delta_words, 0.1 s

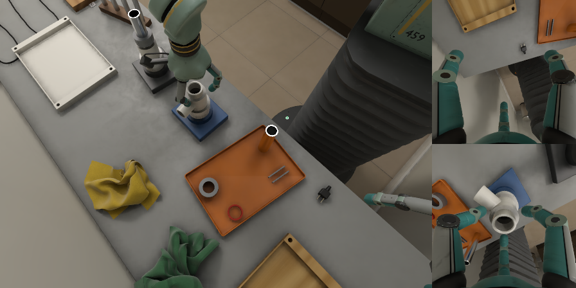R -70 506 338, 0 100 -1, 41 1 91, 70, tips 0 -43 146, 37 22 147, -37 22 146. L 313 391 -5, 0 100 0, -81 0 59, 142, tips 0 82 147, 71 -41 147, -71 -41 147. Base. Camera 1511, -3 94 34, 100 3 0

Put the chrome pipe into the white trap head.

R up 12 near 1 tipaway 0 open 1t500500500i500500500m500501500 L right 0 B500500500
